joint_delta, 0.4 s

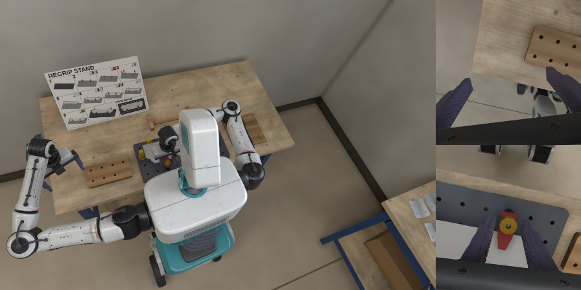R joints 88 13 -86 114 -90 94 99, 322 5 71, 1 -1 -100, -2 100 -1, 44. L joints 60 81 -35 113 96 -114 52, 354 422 169, 1 0 -100, 35 -94 0, 128. Torso joints 360. Base. Camera -234 197 1328, 39 -32 -87, -40 -90 15

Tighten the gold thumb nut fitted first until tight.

R500501500502499499215500 B500500500
